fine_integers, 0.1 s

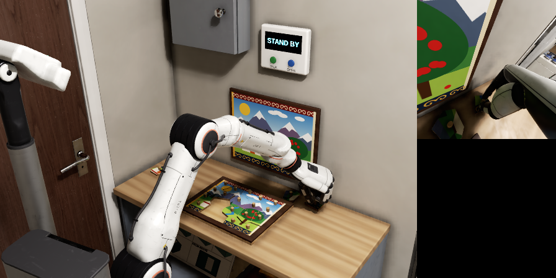R 753 -236 33, 21 3 -98, 33 -94 5, 0, tips 21 51 177, 23 80 178, 9 62 97, -14 57 87, -30 57 78. Base. Camera -583 -567 952, 78 44 -45, 47 -88 -5
75285,-23602,3333,30681,5316,3344,0,2126,5117,17666,2274,7956,17834,890,6186,9703,-1353,5656,8675,-2973,5688,7769,0,0,0

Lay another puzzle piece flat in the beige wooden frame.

75111,-23400,4862,30674,5322,3347,45,2156,5703,17515,2375,7503,17728,887,6247,9466,-1407,5819,8500,-2971,5766,7631,-3,-1,0
